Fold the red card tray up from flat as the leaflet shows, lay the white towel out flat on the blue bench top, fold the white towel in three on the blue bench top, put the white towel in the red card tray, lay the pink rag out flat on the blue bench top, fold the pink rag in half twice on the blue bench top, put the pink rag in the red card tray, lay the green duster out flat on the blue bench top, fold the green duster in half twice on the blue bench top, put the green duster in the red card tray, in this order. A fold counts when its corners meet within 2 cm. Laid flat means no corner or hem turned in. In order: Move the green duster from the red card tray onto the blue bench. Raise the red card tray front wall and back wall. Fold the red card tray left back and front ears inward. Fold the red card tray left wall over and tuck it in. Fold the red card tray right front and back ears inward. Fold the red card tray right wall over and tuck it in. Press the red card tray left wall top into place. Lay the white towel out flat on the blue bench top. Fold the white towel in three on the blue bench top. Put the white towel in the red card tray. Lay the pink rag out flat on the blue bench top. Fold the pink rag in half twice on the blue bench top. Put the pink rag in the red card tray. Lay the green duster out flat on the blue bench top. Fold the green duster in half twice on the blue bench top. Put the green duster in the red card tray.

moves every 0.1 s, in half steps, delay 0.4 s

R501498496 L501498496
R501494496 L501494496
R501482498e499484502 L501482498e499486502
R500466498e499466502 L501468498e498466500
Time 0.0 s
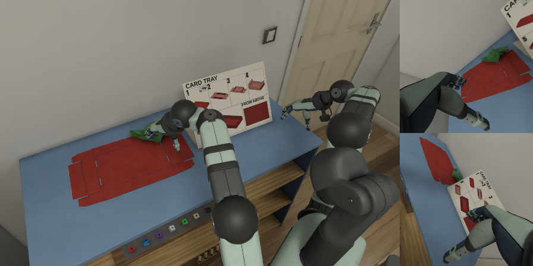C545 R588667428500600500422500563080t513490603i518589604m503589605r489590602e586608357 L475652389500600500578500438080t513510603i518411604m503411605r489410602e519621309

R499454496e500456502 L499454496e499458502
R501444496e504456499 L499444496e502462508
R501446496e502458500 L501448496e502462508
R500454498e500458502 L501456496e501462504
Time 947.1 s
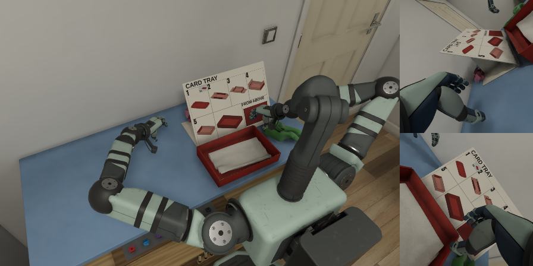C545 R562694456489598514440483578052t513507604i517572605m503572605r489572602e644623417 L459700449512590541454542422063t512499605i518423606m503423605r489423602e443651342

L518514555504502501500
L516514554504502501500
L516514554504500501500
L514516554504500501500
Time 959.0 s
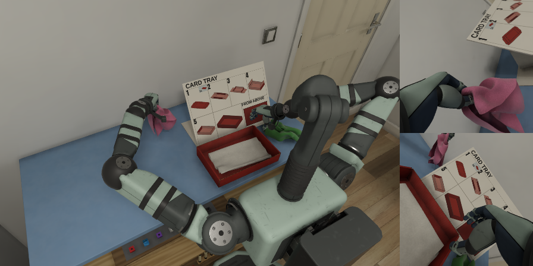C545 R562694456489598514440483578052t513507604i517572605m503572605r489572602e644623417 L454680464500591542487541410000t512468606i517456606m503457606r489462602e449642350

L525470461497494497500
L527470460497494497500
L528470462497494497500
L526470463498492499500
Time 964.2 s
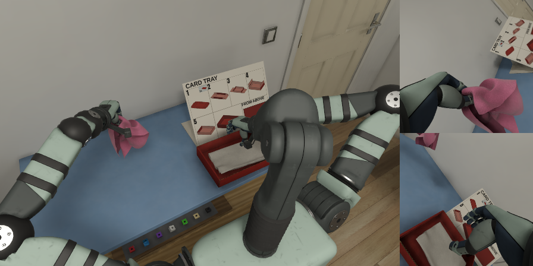C545 R532672414489598514440482578052t513507604i517572605m503572605r489572602e615602375 L437642402500593538500538407000t512468606i517456606m503458606r489462602e420612294

hold
hold
hold
hold
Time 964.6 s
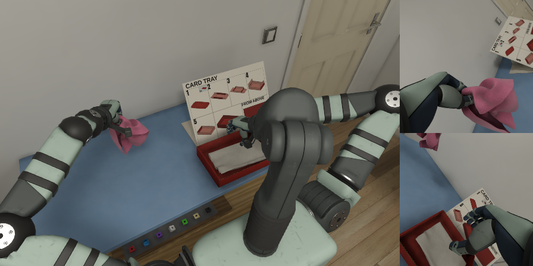C545 R533672414489598514441483579052t513507604i517572605m503572605r489572602e615602375 L437642402500593537500537407000t512468606i517456606m503458606r489462602e420612294

hold
hold
hold
hold
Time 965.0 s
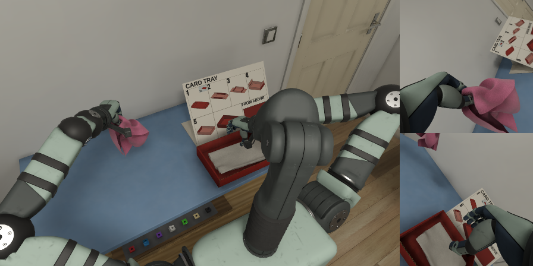C545 R533672414489598514441483578052t513507604i517572605m503572605r489572602e615602375 L437642402500593537500537407000t512468606i517456606m503458606r489462602e420612294

hold
hold
R481498497490500511500t500499500i500501500m500501500r500501500e501516518
R460500496482498519500i500502500m500502500e500530533
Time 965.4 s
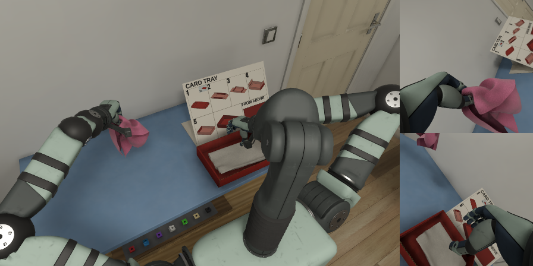C545 R533672414489598514441483578052t513507604i517572605m503572605r489572602e615602375 L437642402500593537500537407000t512468606i517456606m503458606r489462602e420612294

R452504498479498522500t500498500r500502500
R450504498477500524500
R448504499477500524500t500498500i500501500m500501500r500502500
R451504500479498524500i500501500m500501500
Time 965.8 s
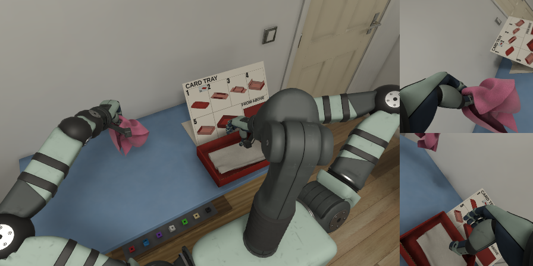C545 R529672414484598509441483579053t513506604i517572605m503572605r489573602e615605378 L437642402500593537500537407000t512468606i517456606m503458606r489462602e420612294

R451504500479498524500t500498500i500502500m500502500r500502500
R451506500479498524500t500499500r500501500
R451508500479498524500t500498500i500502500m500502500r500502500
R452506500477500524500
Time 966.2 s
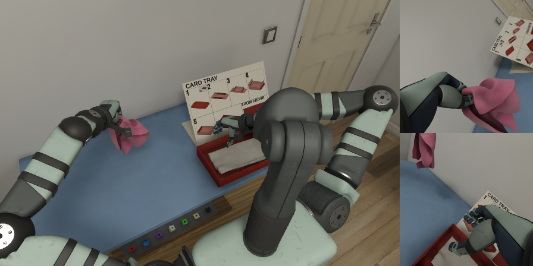C545 R517673413467594492443487581056t512505604i518574605m503574605r489575602e612609384 L437642402500593537500537407000t512468606i517456606m503458606r489462602e420612294

R448506499477500524500
R444506500478502526500
R440506499478502526500
R438506499478502526500
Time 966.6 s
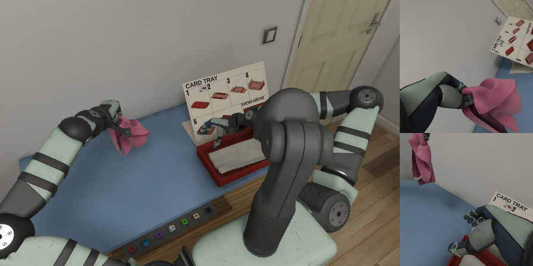C545 R506674413452584477444491582060t512503604i518576605m503576605r489576602e608614390 L437642402500593537500537407000t512468606i517456606m503458606r489462602e420612294

R437508497478502526500
R439508497478502526500
R442508498476502527500
R446508497478502526500
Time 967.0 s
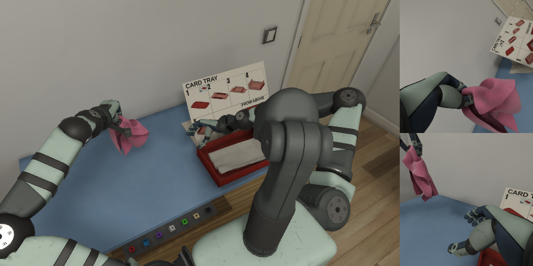C545 R492675413437568464446495584061t512502604i518576605m503576605r489577602e600620397 L437642402500593537500537407000t512468606i517456606m503458606r489462602e420612294

R468504498487502516500
R491500498
hold
hold
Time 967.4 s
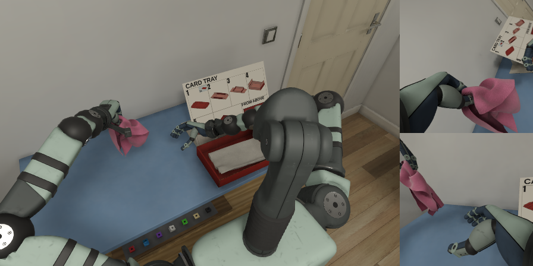C545 R478677413425547454448500585061t512502604i518576605m503576605r489577602e591629403 L437642402500593537500537407000t512468606i517456606m503458606r489462602e420612294

hold
hold
hold
R501500498
